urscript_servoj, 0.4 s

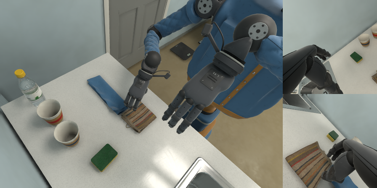R joints 8 41 -24 126 24 -70 25, 429 -230 75, 9 1 -100, 96 28 9, 45, tips 17 16 124, 26 77 125, 6 77 124, -15 78 121. L joints 107 10 -82 93 -111 95 -99, 498 -28 388, 0 0 -100, -100 0 0, 96, tips 17 13 122, 29 -106 123, 6 -107 125, -18 -107 121. Torso joints 499. Camera 773 19 758, -48 -33 -82, -71 70 13
servoj([0.1366, 0.7162, -0.4107, 2.2018, 0.4206, -1.2266, 0.4399]) # right
rq_move(136) # right
set_thumb([0.017, 0.016, 0.124]) # right
set_index([0.026, 0.077, 0.125]) # right
set_middle([0.006, 0.077, 0.124]) # right
set_ring([-0.015, 0.078, 0.121]) # right
servoj([1.8727, 0.1779, -1.4336, 1.6274, -1.9306, 1.6566, -1.7334]) # left
rq_move(0) # left
set_thumb([0.017, 0.013, 0.122]) # left
set_index([0.029, -0.106, 0.123]) # left
set_middle([0.006, -0.107, 0.125]) # left
set_ring([-0.018, -0.107, 0.121]) # left
set_torso([0.499])

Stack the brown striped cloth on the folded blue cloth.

servoj([0.0190, 0.5603, -0.4818, 2.3424, 0.0373, -1.3423, 0.6404]) # right
set_index([0.027, 0.078, 0.124]) # right
set_middle([0.006, 0.078, 0.124]) # right
servoj([1.8722, 0.1771, -1.4340, 1.6258, -1.9313, 1.6559, -1.7340]) # left
